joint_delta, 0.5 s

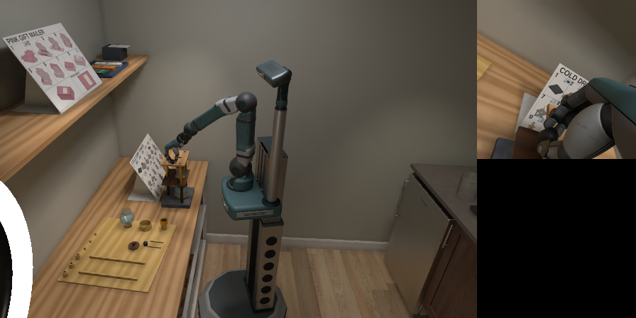R joints 36 -8 137 14 0, 394 -222 329, 0 0 -100, 81 -59 0, 15, tips 15 30 124, 23 59 125, 6 59 126. Torso joints 706. Base. Camera 416 1514 1252, -20 -86 -47, -98 20 4

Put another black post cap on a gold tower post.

R664548415540492486t500512497i499494498m500494498 B500500500
